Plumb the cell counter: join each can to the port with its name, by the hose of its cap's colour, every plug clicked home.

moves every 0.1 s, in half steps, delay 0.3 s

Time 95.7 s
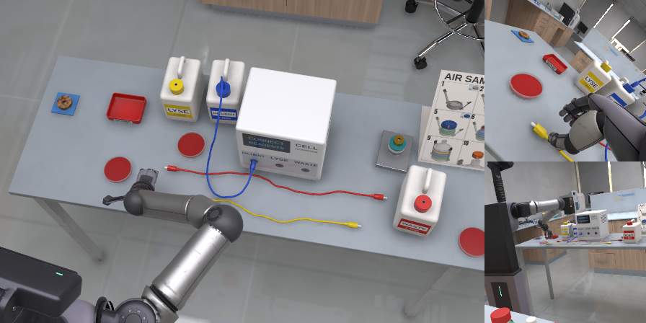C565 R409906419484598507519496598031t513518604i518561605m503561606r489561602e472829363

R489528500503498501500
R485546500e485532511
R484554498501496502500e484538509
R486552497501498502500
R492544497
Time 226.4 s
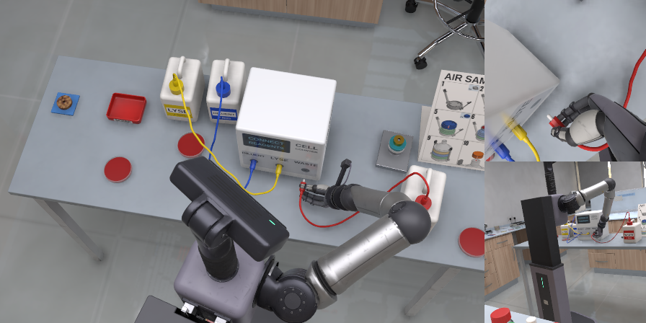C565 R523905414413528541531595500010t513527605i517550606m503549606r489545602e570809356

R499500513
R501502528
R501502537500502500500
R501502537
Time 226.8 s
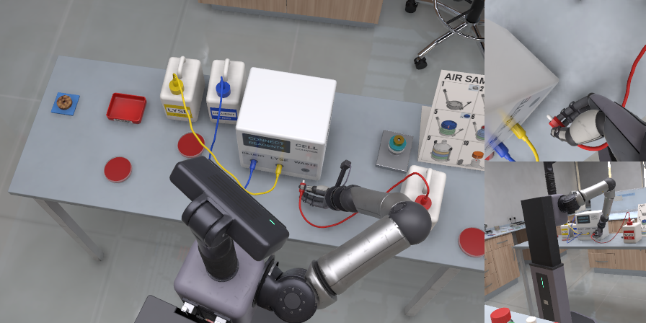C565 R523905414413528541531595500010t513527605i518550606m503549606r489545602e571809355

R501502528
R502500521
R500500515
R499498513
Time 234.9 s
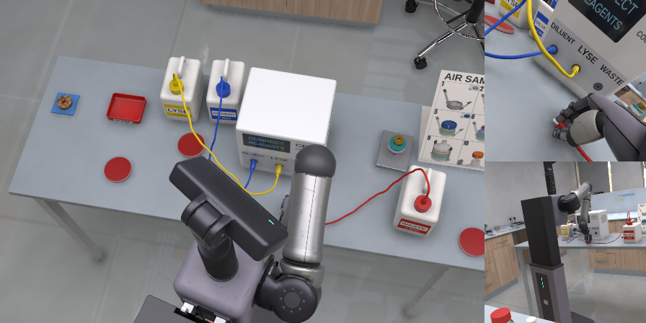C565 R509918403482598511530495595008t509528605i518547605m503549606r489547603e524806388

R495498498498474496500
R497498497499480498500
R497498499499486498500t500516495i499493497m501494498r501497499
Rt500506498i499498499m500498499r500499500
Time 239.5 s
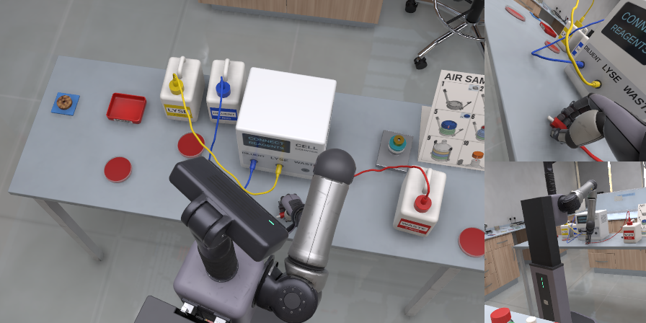C565 R509919402482598501474495596013t512525605i517550606m503551606r489550602e534805385

Rt503526490i499487495m500492497r501496498
hold
Ri499486495
hold
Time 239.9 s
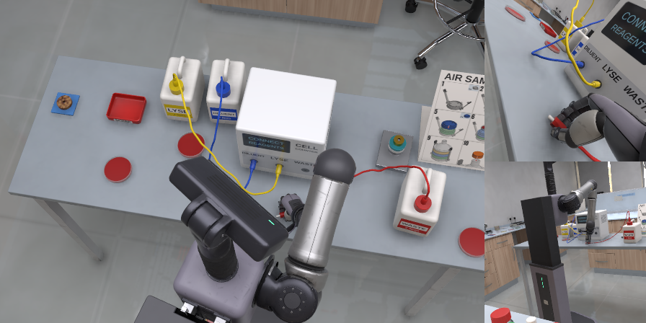C565 R509919402482598501474495596010t513527604i518550605m503550605r489546602e534805385

hold
hold
hold
hold
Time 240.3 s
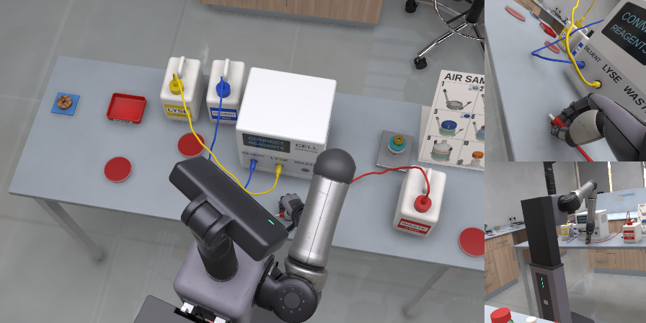C565 R509919402482598501474494596009t514528604i517551606m503550605r490545602e534805385

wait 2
R500496500
R502480499496502502500
R502464499495506504500
R504454500489514511500t500516494i500489496m501495498r500499500
R506458499484524518500
R510466502479530522500
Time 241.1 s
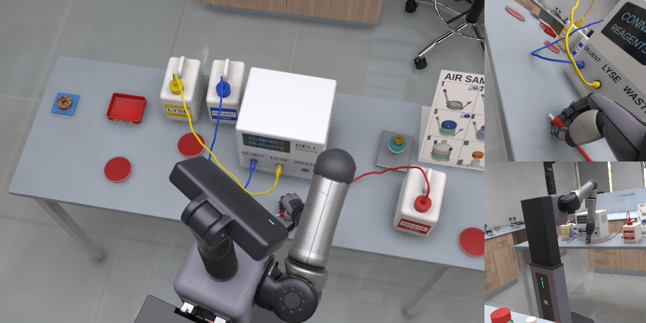C565 R509918402482598500474495596009t514528605i517551606m503550605r490545602e534804384

R512474502476532525500
R514478503476532525500
R514482503474532526500
R514484503476534525500
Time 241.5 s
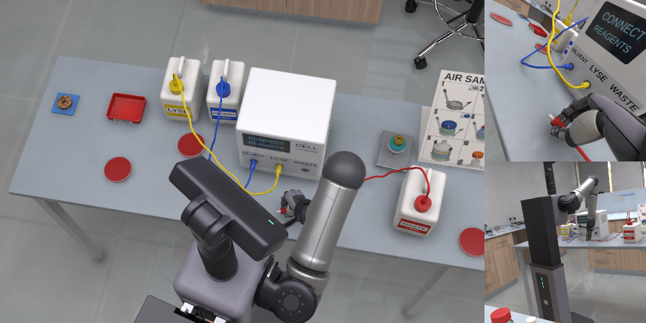C565 R510911402473596495485501599010t514528605i517550606m503550605r490545602e539797379

R512486503476534525500
R512486502476534525500
R512488502476532525500
R513490501474532526500
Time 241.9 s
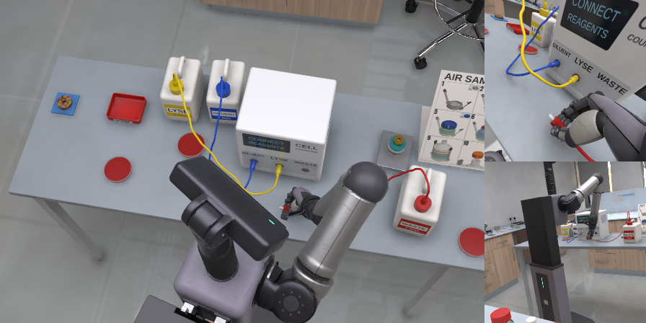C565 R512908402457590488503515599010t514528605i517550606m503550605r490545602e550796371

R513492501476532525500
R512492502476534525500
R512492502475534524500
R512492502475534524500
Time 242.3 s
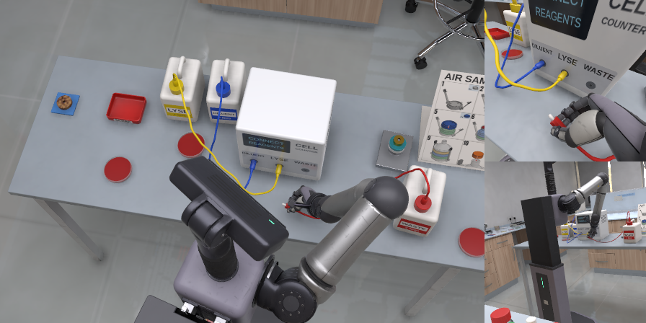C565 R514906402442580486519530593010t514528605i517550606m503550605r490545602e559798364

R512494502476534525500
R512496502476532525500
R512496502474532526500
R511496504476532525500
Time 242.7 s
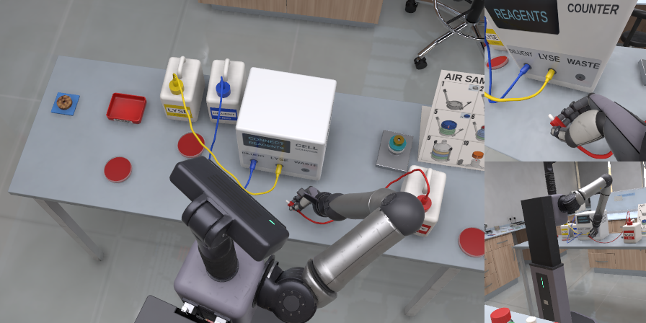C565 R516904402428568488531547583010t514528604i517550606m503550605r490545602e567802357

R511498504476534525500
R509498505476534525500
R511500504476534525500
R509502505476534525500
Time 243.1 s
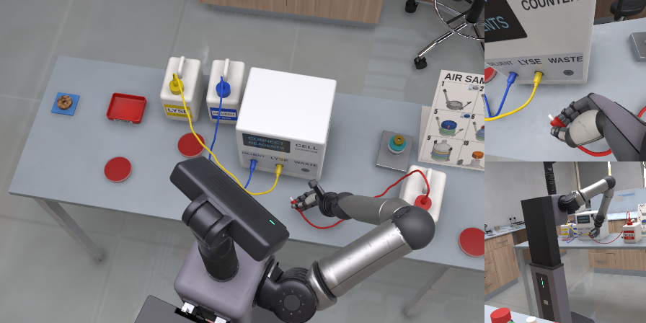C565 R518903403417555494537563568010t514528604i517550606m503550605r490545602e572807351

R509502505476532525500
R508502508474532526500
R508504508474532526500
R508506509475534524500
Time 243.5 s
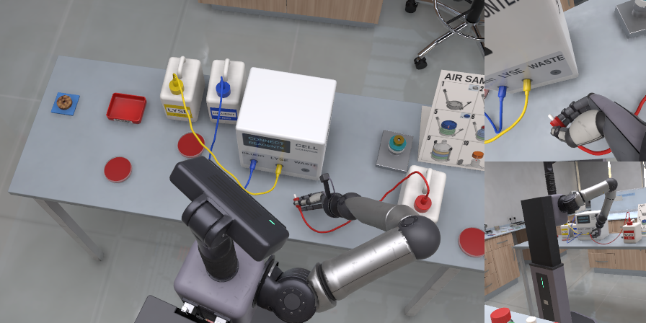C565 R520903404409542505538577550010t514528604i517550606m503550605r490545602e575811347

R508506508475534524500
R508504509475534524500
R507504512476532525500
R505504517479528522500
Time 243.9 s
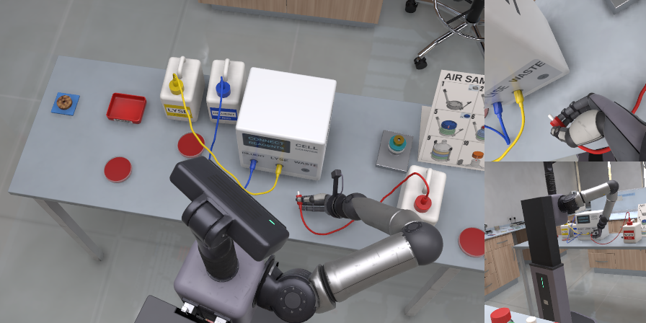C565 R521903406406529517533589531010t514528604i517550606m503550605r490545602e577814346

R502504521482524519500
R498504525488518512500
R493502529492512508500
R492502523
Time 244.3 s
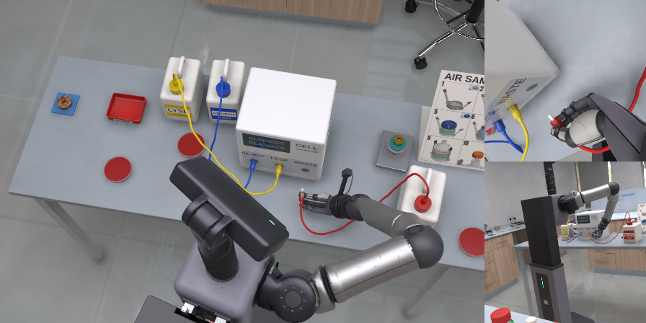C565 R523904408407519532524596512010t514528604i517550606m503550605r490545602e577817345

hold
hold
hold
R502500510
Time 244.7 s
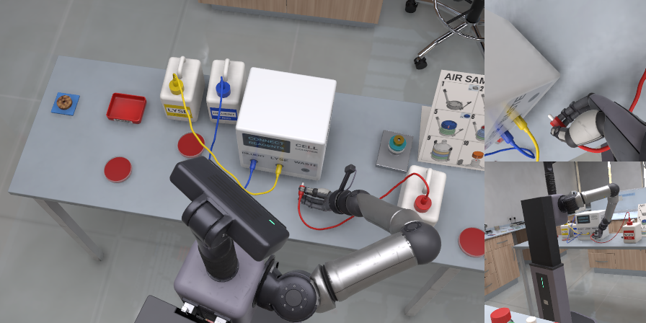C565 R522905413409516539519598505010t514528604i517550606m503550605r490545602e577819348

R505500522500502500500
R507500532
R505498533
R504498531
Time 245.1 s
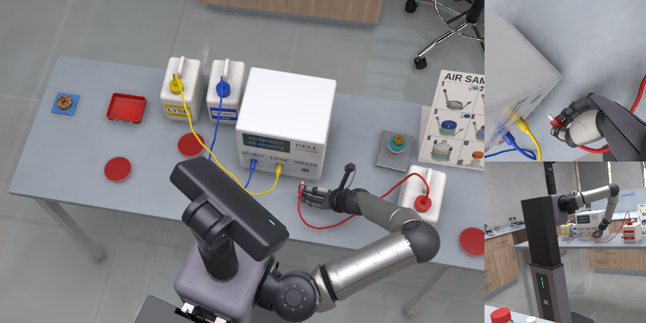C565 R523905414409515539519598505010t514528604i517550606m503550605r490545602e577819348

R504498524
R502500514e500510504
hold
hold
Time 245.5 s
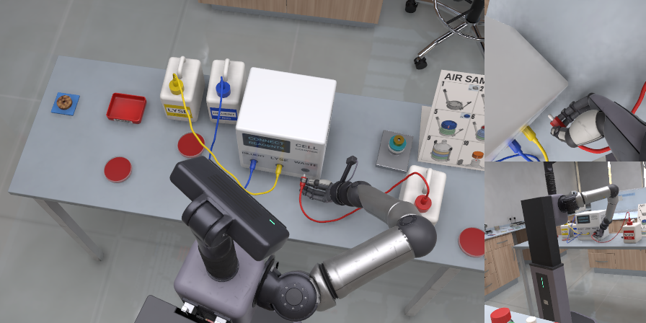C565 R524905419409515539519598504010t514528604i517550606m503550605r490545602e575820351

hold
hold
hold
R500498504
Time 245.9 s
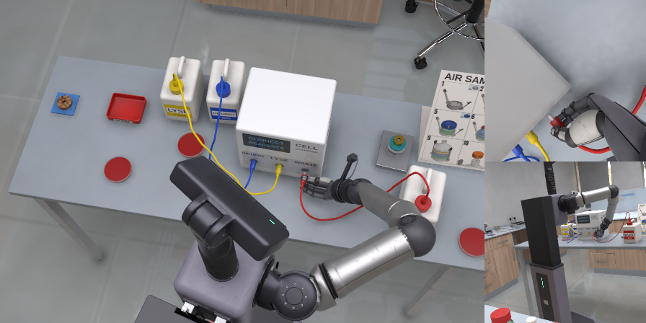C565 R524905420409515539519598505010t514528604i517550606m503550605r490545602e575821352

R500498511
R502498514
R502498514
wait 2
Rt501518494i500488496r500498499
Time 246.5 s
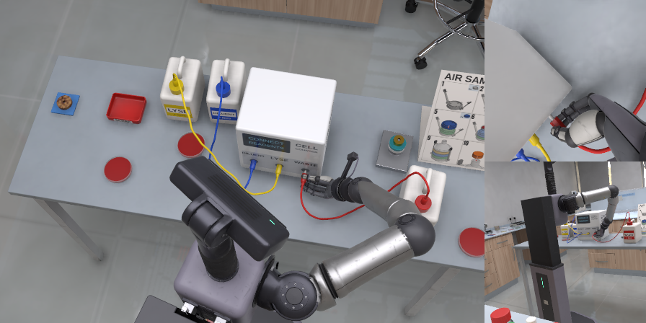C565 R525905422409515539519598505010t514528604i517550606m503550605r490545602e575821353

Rt501520492i500487495m500494497
Rt501522491i500486495m500493497
hold
R498498505t502523490i499485494r501498499
R500498511
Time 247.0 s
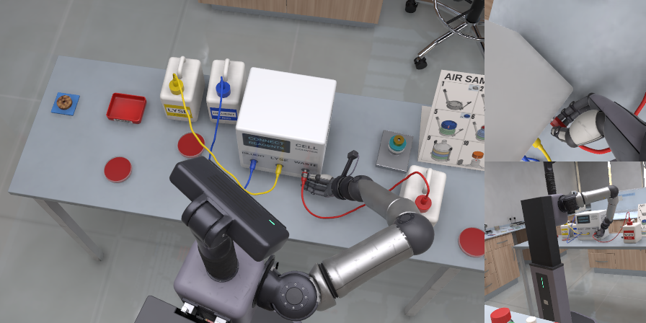C565 R525905423409515539518598504010t514528604i517550606m503549605r489545602e575822353

R502498514
R501498517
R501500517
R502500519
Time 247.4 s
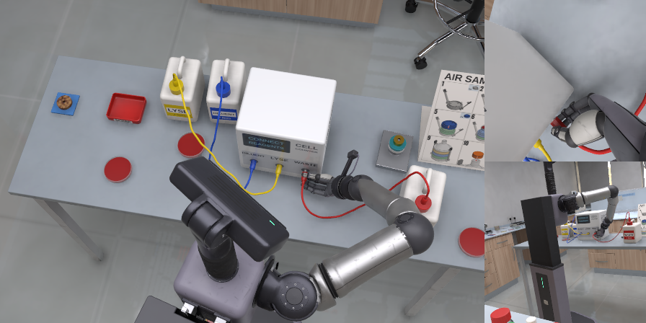C565 R525905423409515539518598504009t514528604i517550606m502549605r490545602e575822354

R502500519
R502498519
R502496519
hold
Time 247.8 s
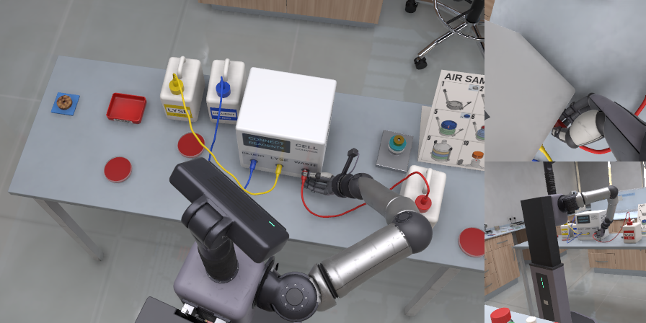C565 R525905424409515539518598504009t512528604i516550606m502550605r490545602e574822355

hold
hold
R499498513
hold
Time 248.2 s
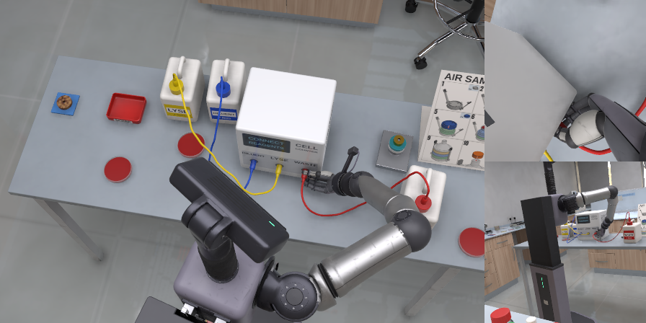C565 R525905425409515539518598504009t512528604i516550606m502550605r490545602e574822356

hold
R499498507
R499498503
R499498498
R498498496
R498498496500500500500
Rt502523491r500498499
